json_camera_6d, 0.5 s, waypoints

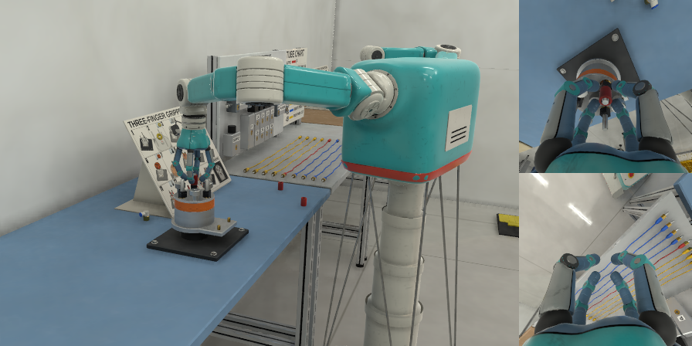R 394 -212 1993, -3 96 27, -91 -13 38, 26, tips 0 -20 123, 20 0 123, 0 20 123, -20 0 123. L -167 9 1382, -3 96 26, 10 -26 96, 29, tips 0 21 123, 21 0 123, 0 -21 123, -21 0 123. Base. Camera 536, 3 -96 -26
{"right": {"position": [0.394, -0.212, 1.993], "rotation": [-0.404, 0.231, -0.885, -0.914, -0.133, 0.382], "gripper": 0.026, "thumb": [0.000, -0.020, 0.123], "index": [0.020, 0.000, 0.123], "middle": [0.000, 0.020, 0.123], "ring": [-0.020, 0.000, 0.123]}, "left": {"position": [-0.167, 0.009, 1.382], "rotation": [-0.994, -0.058, 0.093, 0.105, -0.257, 0.961], "gripper": 0.029, "thumb": [0.000, 0.021, 0.123], "index": [0.021, 0.000, 0.123], "middle": [0.000, -0.021, 0.123], "ring": [-0.021, 0.000, 0.123]}, "base": [0.000, 0.000, 0.000]}

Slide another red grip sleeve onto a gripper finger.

{"right": {"position": [0.394, -0.212, 1.993], "rotation": [-0.404, 0.231, -0.885, -0.914, -0.133, 0.382], "gripper": 0.027, "thumb": [0.000, -0.020, 0.123], "index": [0.021, 0.000, 0.124], "middle": [0.000, 0.020, 0.123], "ring": [-0.020, 0.000, 0.124]}, "left": {"position": [-0.167, -0.024, 1.374], "rotation": [-0.994, -0.059, 0.093, 0.105, -0.257, 0.961], "gripper": 0.029, "thumb": [0.000, 0.021, 0.123], "index": [0.021, 0.000, 0.123], "middle": [0.000, -0.021, 0.123], "ring": [-0.021, 0.000, 0.123]}, "base": [0.000, 0.000, 0.000]}
